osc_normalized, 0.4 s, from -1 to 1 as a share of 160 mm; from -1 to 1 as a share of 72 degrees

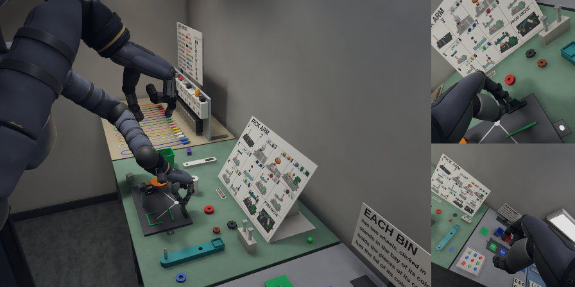R 420 -301 557, 0 0 -100, 98 19 0, 23, tips 14 21 124, 15 74 125, 6 43 74, -10 40 66, -21 39 59. L 494 64 70, 3 0 -100, -97 -23 -3, 0, tips 15 -38 124, 24 -51 126, 7 -53 125, -10 -42 56, -22 -42 51. Base. Camera 426 -872 788, 17 87 -47, 98 -18 1

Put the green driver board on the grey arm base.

[0.000, 0.000, 0.000, 0.000, 0.000, 0.000, 0.52, 0.000, 0.000, 0.000, 0.000, 0.000, 0.000, 0.000, 0.000, 0.000, 0.000, 0.000, 0.000, 0.000, 0.000, 0.000, 0.008, -0.009, -0.056, 0.001, -0.026, 0.024, 1.00, 0.000, 0.000, 0.000, 0.000, 0.000, 0.000, 0.000, 0.000, 0.000, 0.000, 0.000, 0.000, 0.000, 0.000, 0.000, 0.000, 0.000, 0.000]
